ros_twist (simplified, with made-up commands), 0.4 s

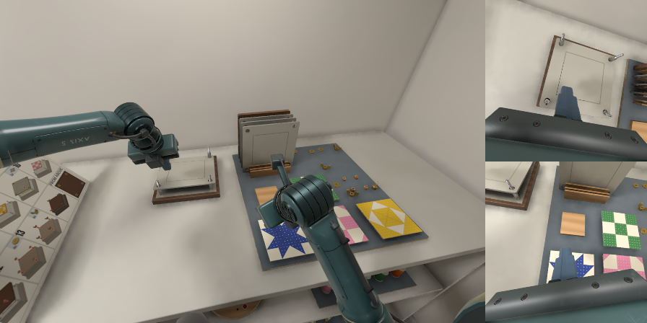R 436 -163 86, 61 -4 -79, 25 -94 23, 0. L 634 103 103, 42 -9 -90, -3 -100 8, 0. Base. Head -12 38. Camera 114 -17 495, 77 -16 -61, -20 -98 0

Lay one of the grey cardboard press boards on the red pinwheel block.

right_twist: {linear: {x: -0.050, y: -0.110, z: -0.017}, angular: {x: 0.40, y: 0.28, z: -0.37}}
right_gripper: {position: 0.000}
left_twist: {linear: {x: -0.003, y: -0.053, z: -0.019}, angular: {x: 0.00, y: 0.00, z: 0.02}}
left_gripper: {position: 0.000}
cmd_vel: {linear: {x: 0.000, y: 0.000}, angular: {z: 0.000}}
head: {pan: 0.00, tilt: 0.00}
